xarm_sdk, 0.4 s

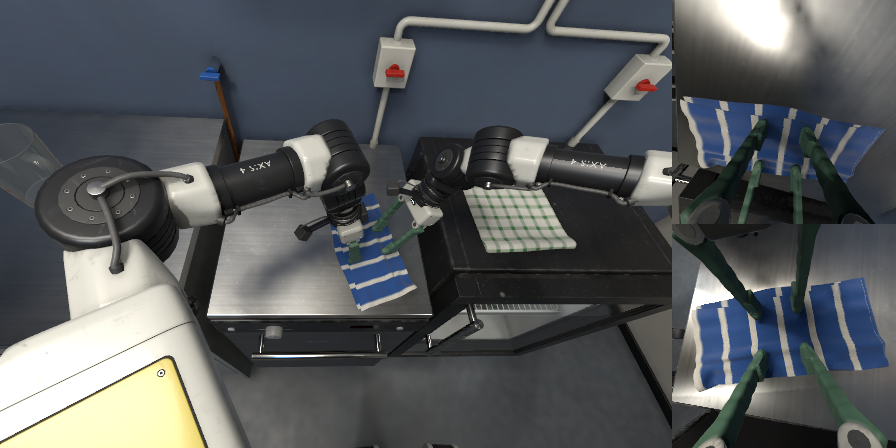R 636 78 861, -11 41 -90, 96 27 0, 50. L 612 163 860, 6 -20 -98, 96 26 0, 50. Camera 258 252 1498, 54 -7 -84, -2 -100 7
right.set_servo_cartesian([635.9, 78.2, 860.9, -179.9, -25.2, 105.4])
right.set_gripper_position(345)
left.set_servo_cartesian([611.7, 162.6, 859.7, 179.8, 11.8, 105.3])
left.set_gripper_position(340)

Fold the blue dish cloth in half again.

right.set_servo_cartesian([636.5, 78.0, 858.0, -179.8, -25.2, 105.3])
left.set_servo_cartesian([612.1, 162.9, 858.2, 179.8, 11.8, 105.3])
